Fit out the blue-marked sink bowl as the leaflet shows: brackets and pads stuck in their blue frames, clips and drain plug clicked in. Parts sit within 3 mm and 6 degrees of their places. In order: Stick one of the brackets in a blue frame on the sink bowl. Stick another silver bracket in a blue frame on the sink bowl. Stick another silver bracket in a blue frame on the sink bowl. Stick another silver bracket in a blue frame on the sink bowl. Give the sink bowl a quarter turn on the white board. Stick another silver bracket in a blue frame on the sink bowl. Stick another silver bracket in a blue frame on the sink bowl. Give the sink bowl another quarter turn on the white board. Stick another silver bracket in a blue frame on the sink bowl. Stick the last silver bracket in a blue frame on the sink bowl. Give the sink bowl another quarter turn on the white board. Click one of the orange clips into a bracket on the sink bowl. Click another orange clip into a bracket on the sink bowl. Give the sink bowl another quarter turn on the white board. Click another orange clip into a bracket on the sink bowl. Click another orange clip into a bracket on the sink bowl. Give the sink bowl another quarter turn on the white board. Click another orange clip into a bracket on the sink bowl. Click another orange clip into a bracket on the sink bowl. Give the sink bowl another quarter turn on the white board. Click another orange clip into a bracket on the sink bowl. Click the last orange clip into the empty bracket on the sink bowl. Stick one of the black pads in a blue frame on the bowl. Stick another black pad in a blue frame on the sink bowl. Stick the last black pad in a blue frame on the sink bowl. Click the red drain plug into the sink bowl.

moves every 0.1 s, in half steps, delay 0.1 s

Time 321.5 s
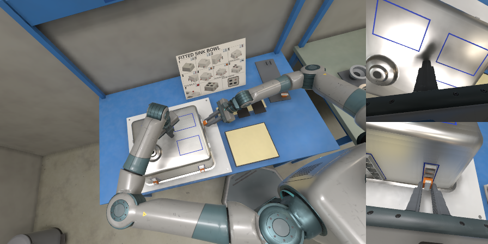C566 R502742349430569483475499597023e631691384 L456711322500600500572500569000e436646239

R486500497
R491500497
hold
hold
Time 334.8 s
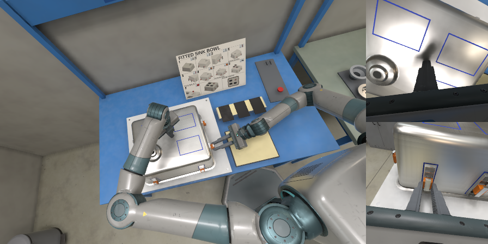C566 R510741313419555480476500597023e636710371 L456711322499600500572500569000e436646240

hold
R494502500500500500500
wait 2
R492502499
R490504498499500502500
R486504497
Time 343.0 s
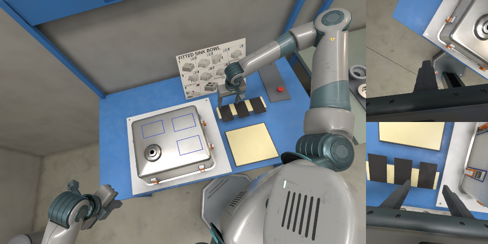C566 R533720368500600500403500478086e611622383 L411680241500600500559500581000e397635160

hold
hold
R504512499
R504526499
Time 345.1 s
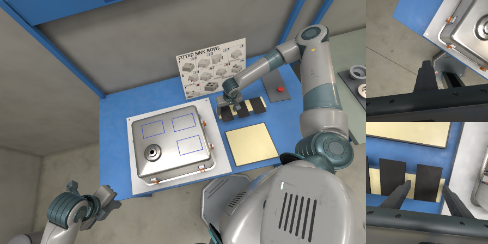C566 R534747369501600500402501478086e606639386 L411680241500600500559500581000e397635160

hold
R501508498502500501460
R503502499502500501460
R503502499500500500460
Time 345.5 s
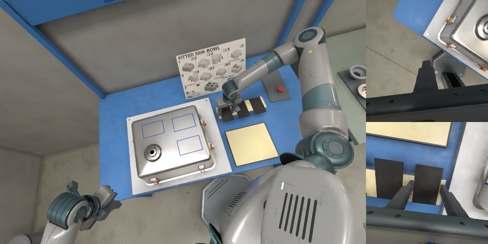C566 R534749369500600500402500478069e606640386 L411680241500600500559500581000e397635160

R503502499500500500490
R503502499500500500490
R503502499500500500490
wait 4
R501488498500498500500
R499468497500496500500
R496440494499486502500e505466498
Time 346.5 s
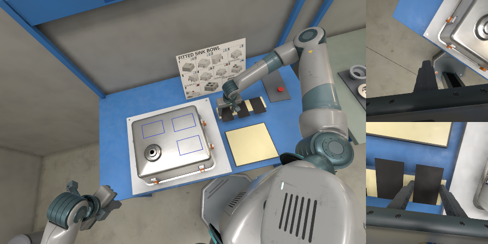C566 R533748369500600500403500478069e606640386 L411680241500600500559500581000e397635160

R493418491499476502500e503452497
R484394486499462502500e503436497
R475380480499450502500
R463374474501440503500
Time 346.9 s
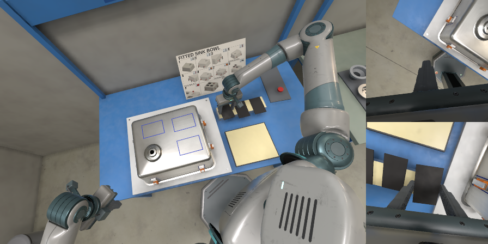C566 R531733367499600500408499460069e607631385 L411680241500600500559500581000e397635160

R456380469502436501500
R447390464500432500500
R442402462500432500500
R432414458500432500500e430442498
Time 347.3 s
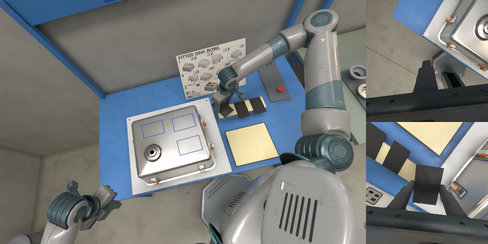C566 R523714362498600500429499429069e602621385 L411680241500600500559500581000e397635160

R427424456502432501500
R419438453500432500500
R413450451500432500500
R407464451500432500500
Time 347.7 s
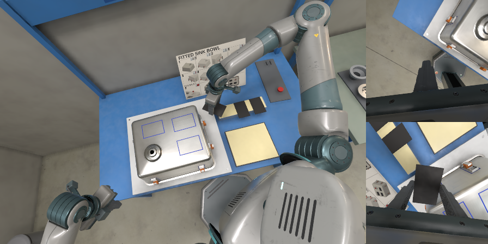C566 R510704354498600500461499408069e587613384 L411680241500600500559500581000e397635160

R401474451500432500500e381480487
R393484450500432500500
R389492449500434500500
R393500455500440500500
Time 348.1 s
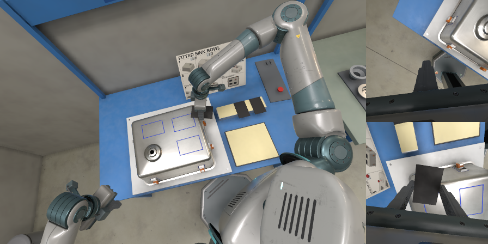C566 R490700346500600500503500400069e567611382 L411680241500600500559500581000e397635160

R404504461500450500500
R425504473500466500500
R445502480500478500500e438506482
R470500489
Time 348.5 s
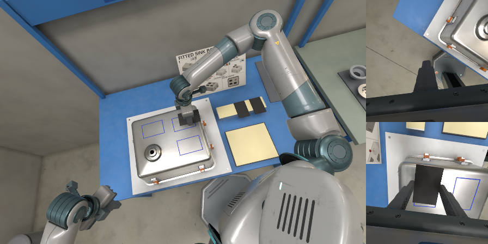C566 R478701341501600499522499402069e552613378 L411680241500600500559500581000e397635160

R487498495
hold
hold
hold
hold
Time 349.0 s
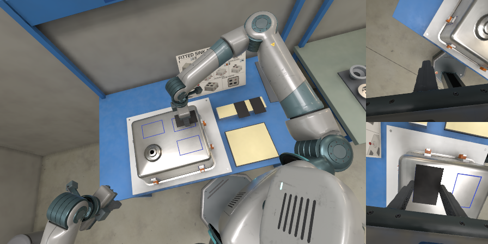C566 R476701341500600499524499403069e550612377 L411680241500600500559500581000e397635160

R497510497
R491522497502500501500
R485534495
R483538494
R485534495
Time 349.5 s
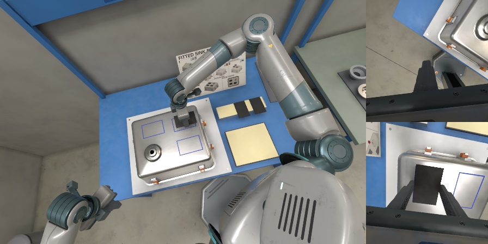C566 R474706340500600500524500403069e547615377 L411680241500600500559500581000e397635160

R489528496
R494520498
R498512499
R502508501
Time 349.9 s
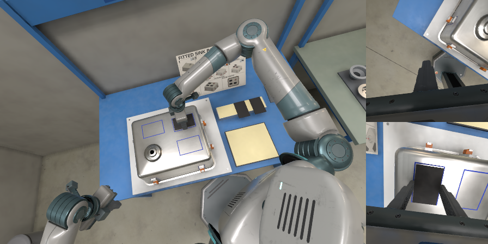C566 R472710340500600500524500403069e545618377 L411680241500600500559500581000e397635160

R503506499
hold
R503502499
hold
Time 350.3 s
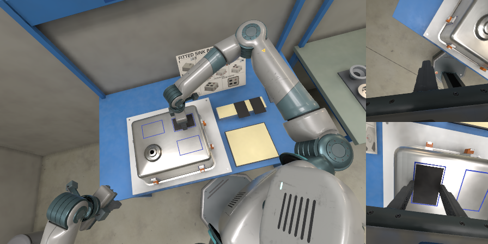C566 R472711340500600500524500403069e545619377 L411680241500600500559500581000e397635160

hold
R503500499500500500517
hold
hold
hold
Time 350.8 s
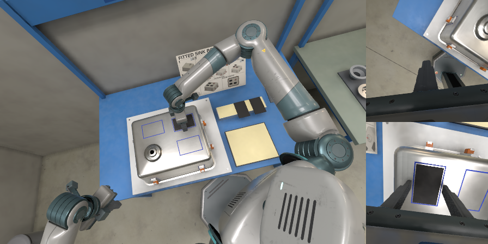C566 R472711340500600500524500403086e545619377 L411680241500600500559500581000e397635160

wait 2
R504494499
R504488501
R504484501
R504486501499500502460e503490499
R504490501499500502460
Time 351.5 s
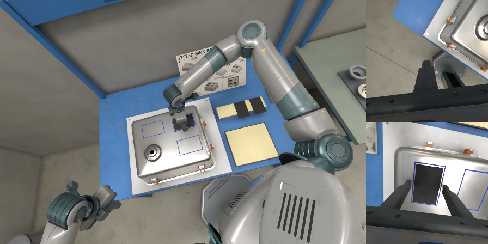C566 R472709340500600500524500403077e545618377 L411680241500600500559500581000e397635160

R504494501500500500460
R503496499500500500489
hold
hold
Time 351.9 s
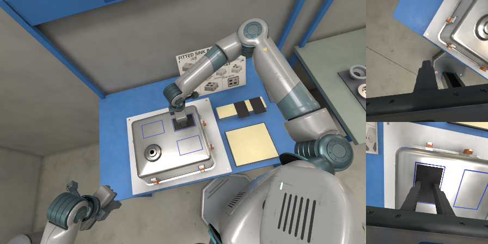C566 R472709340500600500524500403036e545617377 L411680241500600500559500581000e397635160

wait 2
R503504499
R502510501
R502516501
R504518501
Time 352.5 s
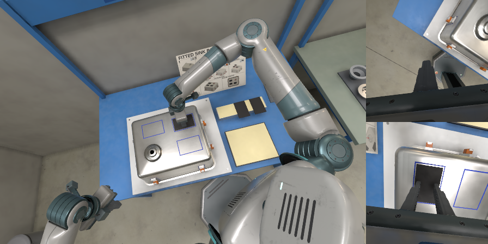C566 R472710340500600500524500403036e545618377 L411680241500600500559500581000e397635160

hold
R504514499
hold
hold
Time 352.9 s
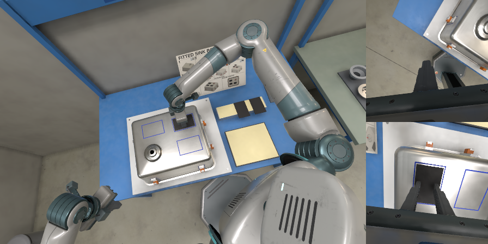C566 R472710340500600500524500403036e545618377 L411680241500600500559500581000e397635160

hold
R510494502500502500500
R519474507499508502500
R543462516499518502500
R568454525499530502540e572468520
R598464534498544499540e596470524
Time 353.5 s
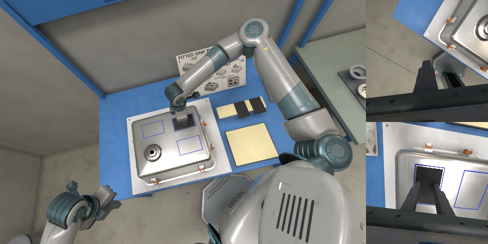C566 R475707341499600500518500402036e551615379 L411681241500600500559500581000e397635160

R618474543498556499539e618478528
R629488549498564499500e631486526
R632498552498568499500
R633510550497568497500
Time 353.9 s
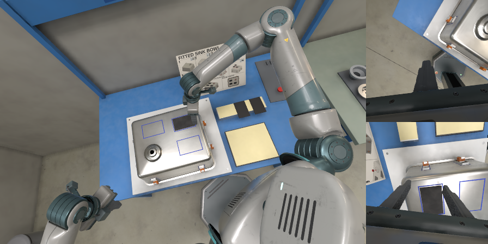C566 R493703349498600499487499401086e572612383 L411680241500600500559500581000e397635160

R633518550497568497500
R631528550499568497500e634524506
R631536550499568497500e634530500
R629546549501568498500e632534493
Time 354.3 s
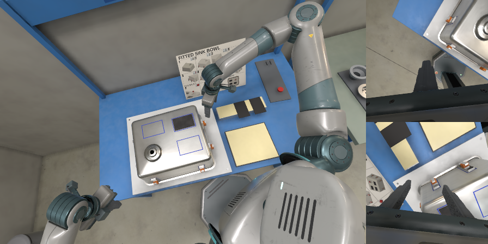C566 R517707358499600499447498416086e595616385 L411680241500600500559500581000e397635160

R627556548501570498500e630544488
R625566548501568498500e624550481
R621576546501568498500
R618586543501564498500
